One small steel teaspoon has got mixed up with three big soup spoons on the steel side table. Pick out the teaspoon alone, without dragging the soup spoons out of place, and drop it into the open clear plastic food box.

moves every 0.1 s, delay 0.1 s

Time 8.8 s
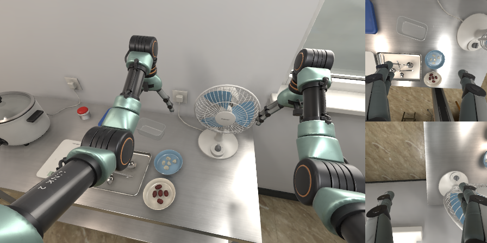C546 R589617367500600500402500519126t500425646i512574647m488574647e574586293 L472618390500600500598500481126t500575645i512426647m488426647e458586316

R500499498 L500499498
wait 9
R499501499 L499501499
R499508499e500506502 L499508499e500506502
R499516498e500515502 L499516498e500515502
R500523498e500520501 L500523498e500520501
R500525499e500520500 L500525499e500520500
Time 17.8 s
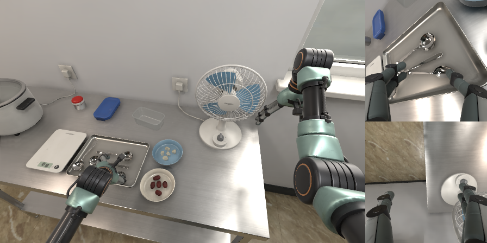C546 R589617368500600500402500519126t500425646i512574647m488574647e575585294 L434662347486577562571552452080t500549646i512452647m488452647e419624235

L511498499
L506493499
L502487499
L500489499
hold
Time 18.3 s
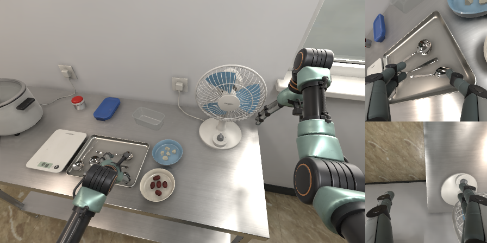C546 R589617368500600500402500519126t500425646i512574647m488574647e574585294 L437659347486577562571552452080t500549646i512452647m488452647e423626235

hold
hold
L499498500494506502500t500494497i500504499m500504499
L498496500488514505500t500491494i500508494m500508494
L496496502483523507500t500488490i500512489m500512489
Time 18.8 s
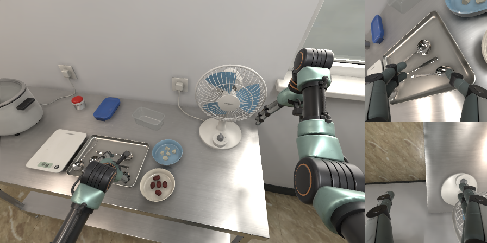C546 R589617368500600500402500519126t500425646i512574647m488574647e574585294 L437658347488581558566550445075t500546644i512454646m488454646e421626237

L495497502480530508500t500487486i500513485m500513485
L493498504477537507500t500489489i500511489m500511489
L493501504477540505500i500510494m500510494
L493505504479540502500t500497498i500510498m500510498
L494508503481539499500t500499500i500512500m500512500
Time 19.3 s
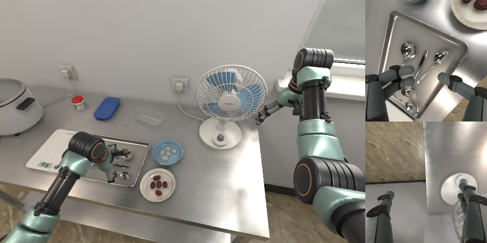C546 R589617368500600500402500519126t500425646i512574647m488574647e575586294 L434660348505597523506522403038t500529629i512474631m488474631e408619261

L496510502484536496500t500497501i500505500m500505500
L497512501487531495500t500495501i500505500m500505500
L498516501492520496500t500493500i500504500m500504500
L499519500497509498500
L500518499499503499500t500496500i500502500m500502500
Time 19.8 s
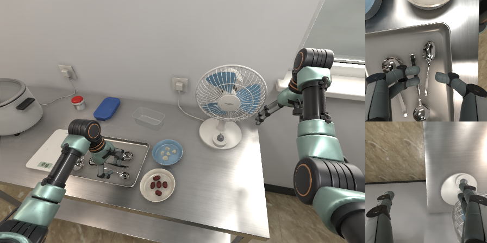C546 R589617368500600500402500519126t500425646i512574647m488574647e575586294 L433667349516599498463504407024t500524630i512482631m488482631e410617271

L500514498500501500500t500496500
L500509499t500496500
L500506499t500499499i500502499m500502499
Lt500498500i500500499m500500499
Lt500499500
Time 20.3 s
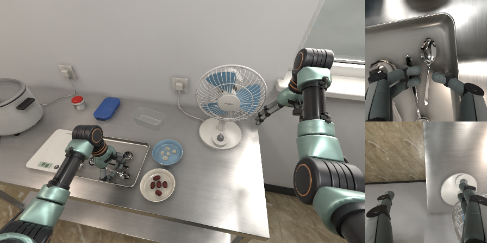C546 R589617368500600500402500519126t500425646i512574647m488574647e575586294 L433673349516599497461504408017t500519629i512484630m488485630e412618271

L500500499i500499500m500499501
Lm500499501
hold
L500499498
L499499497m500498502
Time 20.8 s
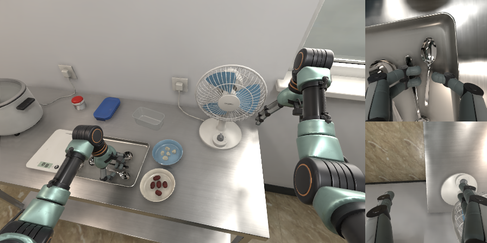C546 R589617368500600500402500519126t500425646i512574647m488574647e575586294 L433673349516599498462504408017t500518630i512484630m488484630e412618271

L499498497t500495500i500505501m500504501
hold
Lt500495500i500505500m500506500
Lt500496500i500506500m500506500
Lt500497500i500506500m500506500
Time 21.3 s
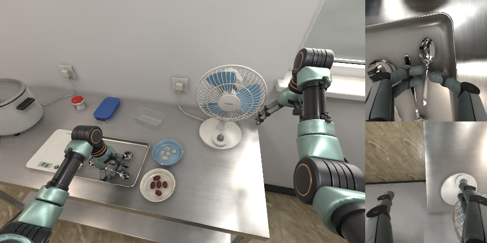C546 R589617368500600500402500519126t500425646i512574647m488574647e575586294 L432673348516599497462504408006t500512630i512489631m488489631e412618271

Lt500497500i500505500m500506500
Lt500496499i500505499m500505499
Lt500498498i500502498m500502498
Lt500498497
hold
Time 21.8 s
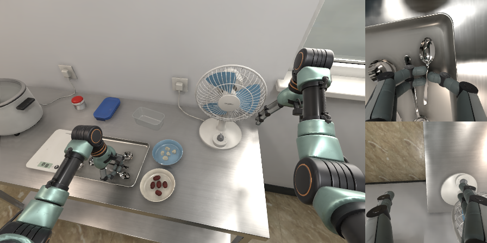C546 R589617368500600500402500519126t500425646i512574647m488574647e575586294 L432673348516599498462504408000t500510629i512494630m488493631e412618271

L500498499t500497499i500502500m500504499
L501495499i500502500
L501490499m500503499
L500485499
L500481499t500496498i500503499
